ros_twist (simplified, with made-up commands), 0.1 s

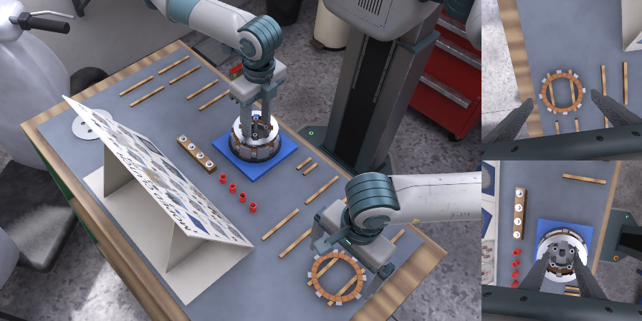R 488 31 105, 0 -1 -100, -100 0 0, 53. L 598 403 74, 0 0 -100, 0 -100 0, 128. Camera 976 531 909, -39 -45 -81, -75 66 -1

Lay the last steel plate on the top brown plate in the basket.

right_twist: {linear: {x: 0.005, y: 0.004, z: -0.033}, angular: {x: 0.00, y: 0.00, z: 0.00}}
right_gripper: {position: 0.056}
left_twist: {linear: {x: 0.000, y: 0.000, z: 0.000}, angular: {x: 0.00, y: 0.00, z: 0.00}}
left_gripper: {position: 0.128}
